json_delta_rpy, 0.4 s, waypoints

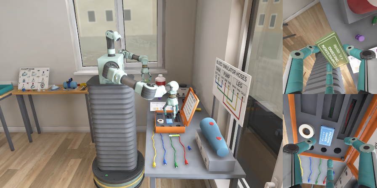R 518 -202 120, 0 0 -100, 96 -29 0, 84, tips 0 -50 147, 43 25 147, -43 25 147. L 285 487 205, 0 0 -100, 100 9 0, 66, tips 0 47 147, 32 -20 146, -32 -21 146. Base. Camera 360 -1591 828, -6 93 -35, 100 5 -3

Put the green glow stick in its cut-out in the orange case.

{"right": {"position": {"x": 0.6, "y": -16.2, "z": 1.2}, "rotation": {"roll": 0.0, "pitch": 0.2, "yaw": -28.8}, "thumb": {"thumb_x": 0.0, "thumb_y": 0.3, "thumb_z": 0.0}, "index": {"index_x": 0.5, "index_y": 0.3, "index_z": 0.2}, "middle": {"middle_x": -0.1, "middle_y": 0.0, "middle_z": -0.1}}, "left": {"position": {"x": 0.1, "y": 0.2, "z": 0.1}, "rotation": {"roll": -0.1, "pitch": 0.0, "yaw": 0.0}, "grip": 0.36, "thumb": {"thumb_x": 0.0, "thumb_y": -10.6, "thumb_z": -1.1}, "index": {"index_x": 0.0, "index_y": 5.9, "index_z": -0.7}, "middle": {"middle_x": 1.8, "middle_y": 7.7, "middle_z": -1.0}}, "base": {"forward": 0.0, "left": -0.1, "turn_left": 0.0}}
